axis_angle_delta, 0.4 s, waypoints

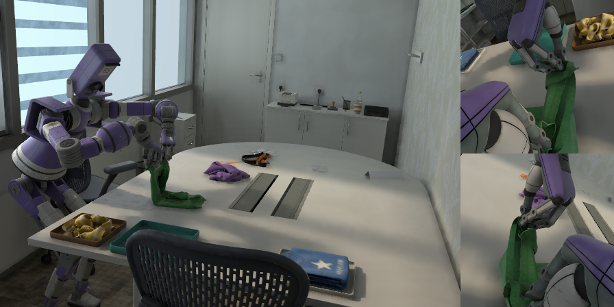R 499 -66 179, -14 0 -99, 46 88 -6, 1, tips 14 34 126, 21 48 125, 4 51 126, -13 48 122. L 498 78 180, -14 0 -99, -58 81 8, 0, tips 12 -40 125, 23 -48 125, 3 -52 125, -12 -47 122. Base. Camera 1400 -1858 782, -27 93 -26, 95 30 6

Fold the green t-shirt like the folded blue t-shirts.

right position: -0.1 0.0 0.1; gripper: 0.0; thumb: 0.3 3.0 -1.1; index: -0.2 -1.4 -0.6; middle: 0.1 -0.9 -0.4; ring: 0.0 -0.1 0.0
left position: -0.1 0.0 0.1; thumb: 0.6 -2.8 -1.1; index: -0.4 1.2 -0.6; middle: 0.1 0.7 -0.3; ring: 0.0 0.0 0.0
base: 3.0 0.2 0.0
